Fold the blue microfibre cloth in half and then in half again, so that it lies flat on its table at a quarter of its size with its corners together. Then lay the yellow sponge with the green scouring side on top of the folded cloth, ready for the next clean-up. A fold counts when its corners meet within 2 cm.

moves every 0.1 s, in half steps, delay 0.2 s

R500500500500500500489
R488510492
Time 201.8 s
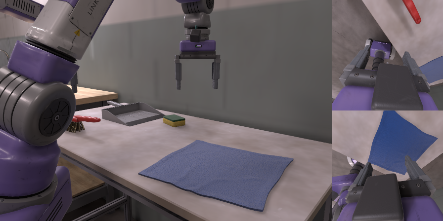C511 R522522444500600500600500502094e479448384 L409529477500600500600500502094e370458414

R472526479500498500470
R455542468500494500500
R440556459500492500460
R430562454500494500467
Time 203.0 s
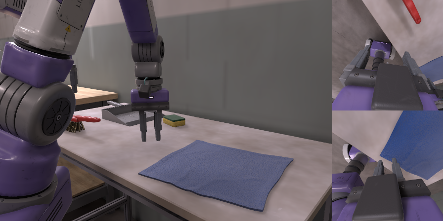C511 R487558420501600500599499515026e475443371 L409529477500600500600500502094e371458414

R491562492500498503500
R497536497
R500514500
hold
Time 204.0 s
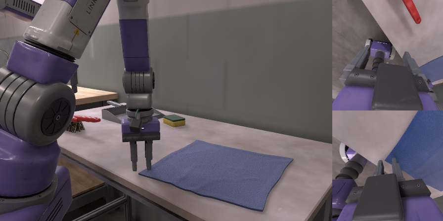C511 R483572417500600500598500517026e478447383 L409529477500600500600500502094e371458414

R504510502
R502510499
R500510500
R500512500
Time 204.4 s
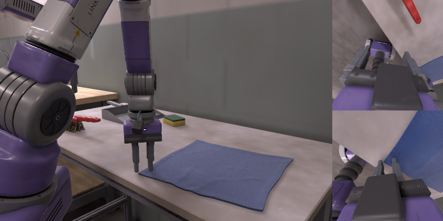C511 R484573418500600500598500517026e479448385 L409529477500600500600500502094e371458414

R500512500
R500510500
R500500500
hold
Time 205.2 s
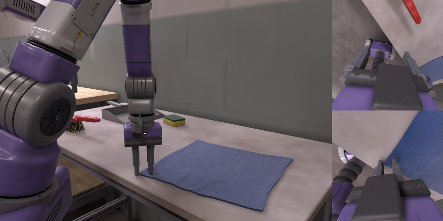C511 R484575418500600500598500517026e479449387 L409529477500600500600500502094e371458414

R502504499500498500490
R503504500500498500490
R506504500500500500490
R510504502
R508504501500500500492
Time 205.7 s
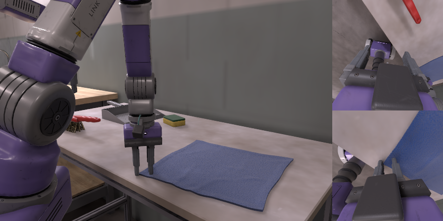C511 R485575418500600500598500518022e479449387 L409529477500600500600500502094e371458414

R508504501500500500492
hold
R503504500500500500495
hold
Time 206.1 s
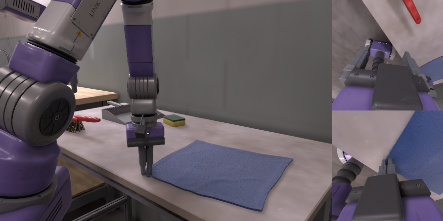C511 R486575418500600500598500518006e480449387 L409529477500600500600500502094e371458414

hold
R501482502
R505456506498498501500
R513434518500490500500
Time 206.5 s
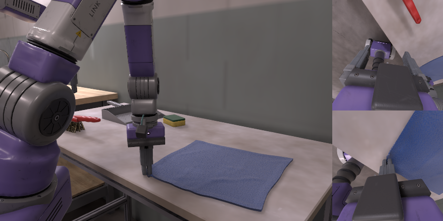C511 R486575418500600500598500518003e479448385 L409529477500600500600500502094e370458414

R519422531500480500500
R529422546500476500500
R536432558500476500500
R541446565498476501500
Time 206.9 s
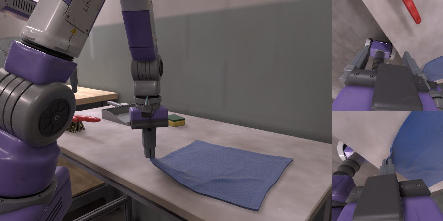C511 R490560423500600500596500528002e476444376 L409529477500600500600500502094e371458414

R545458572500476500500
R549470577500476500500
R550478578500474500500
R551490580502474499500
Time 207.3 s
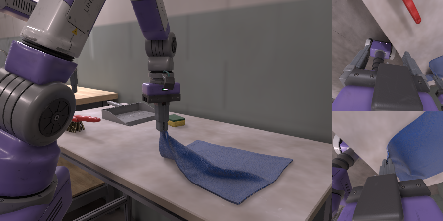C511 R499548439500600500589500545002e478447383 L409529477500600500600500502094e370458414

R551500580502476499500
R551512580502476499500
R551522580502476499500
R549532577500476500500
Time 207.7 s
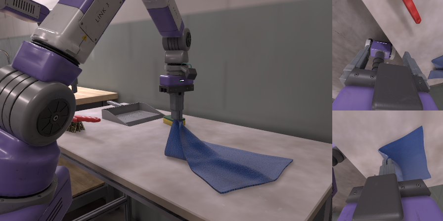C511 R511547456500600500579501561002e483456398 L409529477500600500600500502094e370458414

R546542574502476499500
R544554568502476499500
R539560559502476499500
R528554542502482499500
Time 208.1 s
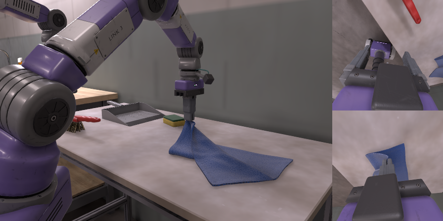C511 R521555473500600500566501575002e489473413 L409529477500600500600500502094e370458414

R518542527502490499500
R509522514
R503506503502498499500
hold
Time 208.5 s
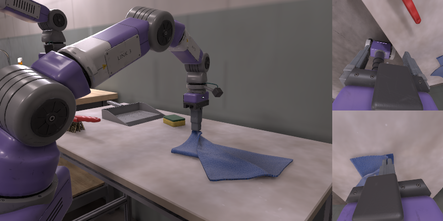C511 R526566481500600500557500582002e491485419 L409529477500600500600500502094e370458414

hold
hold
R503514503
R505528503500500500512
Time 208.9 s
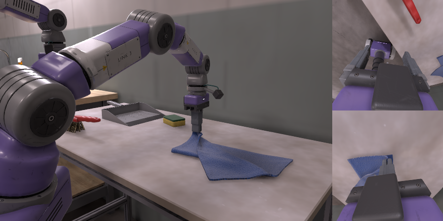C511 R527566481500600500557500582002e491484419 L409529477500600500600500502094e371458414

R504530502
R501522502500500500526
R501512502
R503502503
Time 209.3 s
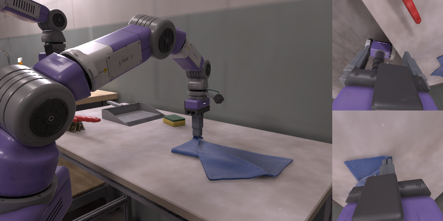C511 R527571481500600500557500582003e492488420 L409529477500600500600500502094e371458414

hold
hold
R500500500
hold
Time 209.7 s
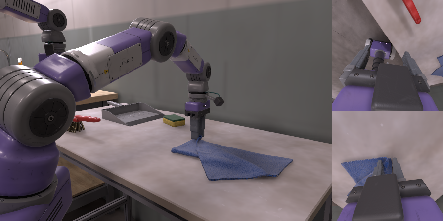C511 R528572482500600500557500582028e492489421 L409529477500600500600500502094e371458414

R501496502
R503470503
R504442499
R503434466500504500500
R500444429500508500500
R502468399500508500500
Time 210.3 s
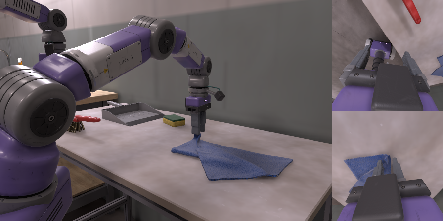C511 R528563481500600500557500582028e491482417 L409529477500600500600500502094e371458414

R502490384500508500497
R500498379498508501500
R500500379498508501500
R501500377498508501500
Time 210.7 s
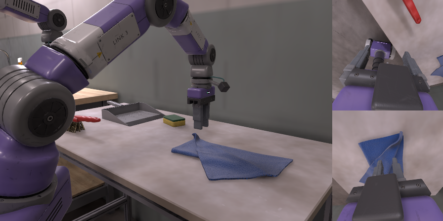C511 R529557458501600501563499578027e491464400 L409529477500600500600500502094e371458414

R499500378498508501500
R500502379498508501500
R502506381500508500500
R499524391500508500500
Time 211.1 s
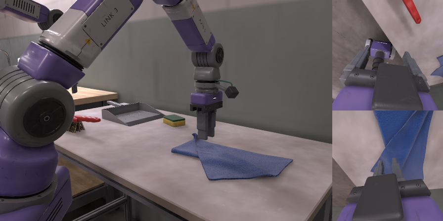C511 R529557431500600500567500574025e488453384 L409529477500600500600500502094e371458414

R498544405498508501500
R499554443498506501500
R502550480
R500530497
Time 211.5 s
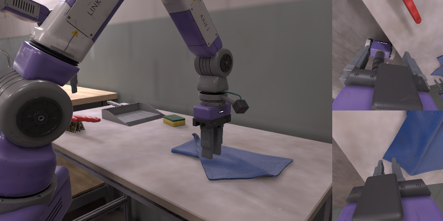C511 R529564409500600500572500570025e488452378 L409529477500600500600500502094e370458414

R501510502
hold
hold
hold
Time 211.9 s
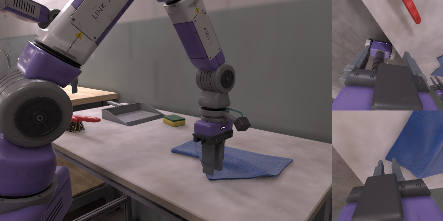C511 R529570408500600500572500569025e490453380 L409529477500600500600500502094e371458414

hold
R503516503
R505530506
R504530505
R501520502500500500492
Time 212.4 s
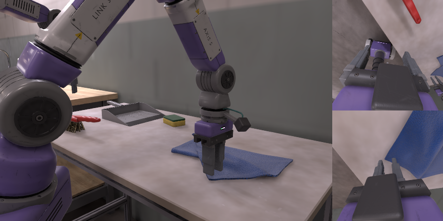C511 R529572409500600500572500569025e492455382 L409529477500600500600500502094e370458414

R501510502
R503504503500500500490
R503506503500502500491
R505504503500502500492
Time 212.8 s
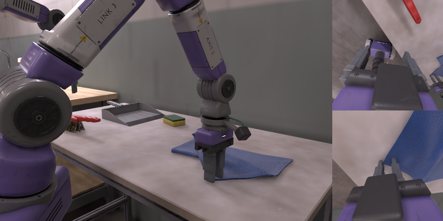C511 R530575409500600500572500569015e493457383 L409529477500600500600500502094e370458414

R505504503498500501500
R505504503
R503504503
hold
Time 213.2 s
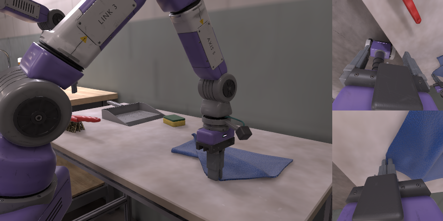C511 R531575410500600500572500569005e494457384 L409529477500600500600500502094e371458414

hold
R505484503
R511460507502504499500
R527438514503512497500
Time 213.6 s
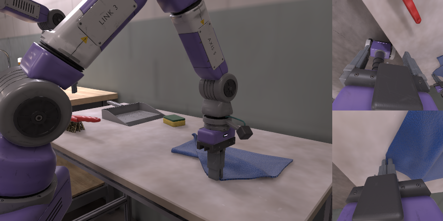C511 R532574411500600500572500569005e493457383 L409529477500600500600500502094e371458414

R545428522505520496500
R563436531506524495500
R572452536506524495500
R579466538506524495495
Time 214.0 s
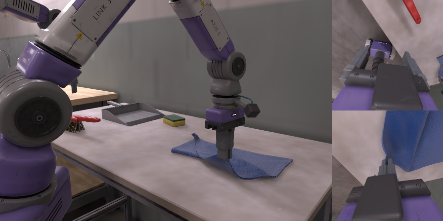C511 R541560415504600503581495559005e491454381 L409529477500600500600500502094e371458414

R583476540505524493500
R584488541505526493500
R587500542506526495500
R587512542506524495500
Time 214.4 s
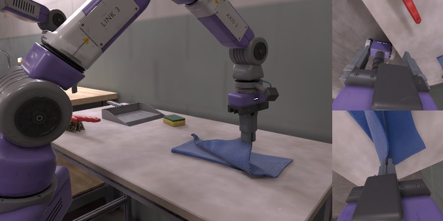C511 R559554424508599506590490542004e497461387 L409529477500600500600500502094e370458414

R586520540505524493500
R582532541506524492500
R575540536506524492500
R557540528505518493500
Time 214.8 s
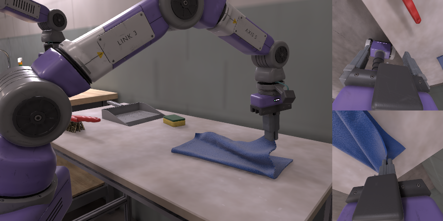C511 R578558433513599508596485524003e506479395 L409529477500600500600500502094e370458414

R540534519503510495500
R521518509503506497500
hold
R500498500500500500500
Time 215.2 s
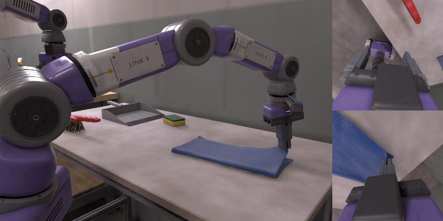C511 R587566437517598509597482514003e511493399 L409529477500600500600500502094e370458414

hold
hold
hold
R510512518502500496500
R518522534505500493511
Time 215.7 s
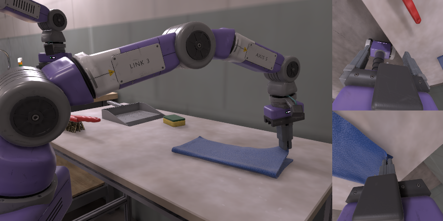C511 R587565437517598509597482514003e511493399 L409529477500600500600500502094e371458414

R517528530505500493500
R511524517503500495525
R505514506502500496500
R504504502
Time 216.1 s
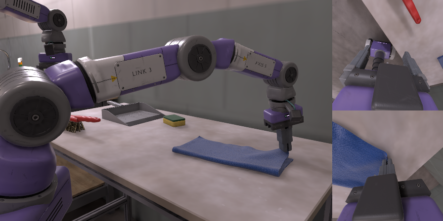C511 R590570443521597511596478514012e512502401 L409530477500600500600500502094e371458414

hold
hold
hold
R504474502500502500500
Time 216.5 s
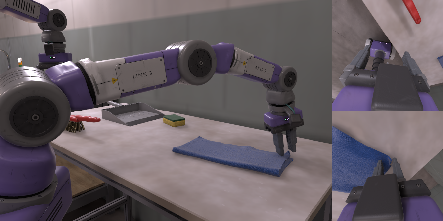C511 R590571443522597512596477514028e512502401 L409529477500600500600500502094e371458414

R506448500501506502507
R503442495507520505500
R497448487511536509514
R488464473508542519500
